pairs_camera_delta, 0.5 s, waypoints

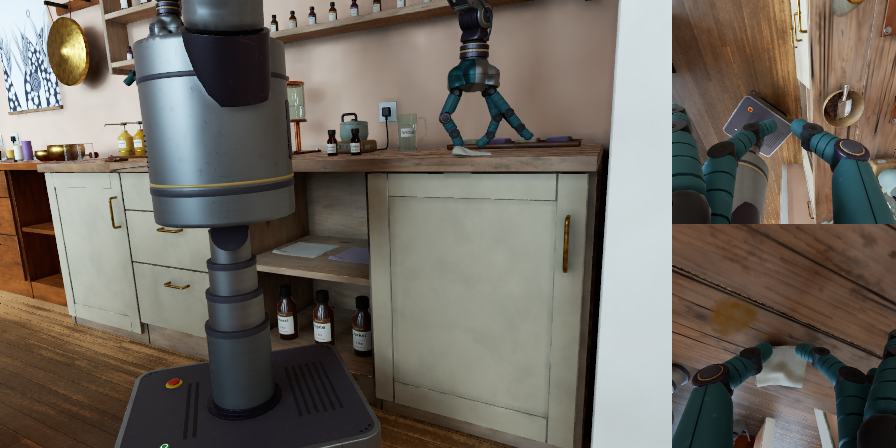R 412 -260 1425, 2 98 22, 99 1 -13, 39, tips 0 -35 232, 37 165 206, 0 32 235, -37 159 212. L -566 -490 1655, 5 98 20, 61 -19 77, 22, tips 0 27 232, 37 -160 210, 0 -24 234, -37 -164 207. Camera 992, -5 -98 -20

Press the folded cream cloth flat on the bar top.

R: position x=+0 y=+13 z=+2 rotation rx=-0.3 ry=+0.3 rz=-0.9 grip=-1 thumb thumb_x=+0 thumb_y=+0 thumb_z=+0 index index_x=+0 index_y=+0 index_z=+0 middle middle_x=+0 middle_y=+0 middle_z=+0 ring ring_x=+0 ring_y=+6 ring_z=-6 | L: position x=-1 y=+0 z=+0 grip=-1 thumb thumb_x=+0 thumb_y=+1 thumb_z=+0 index index_x=+0 index_y=-5 index_z=-5 middle middle_x=+0 middle_y=+1 middle_z=+0 ring ring_x=+0 ring_y=+1 ring_z=+1
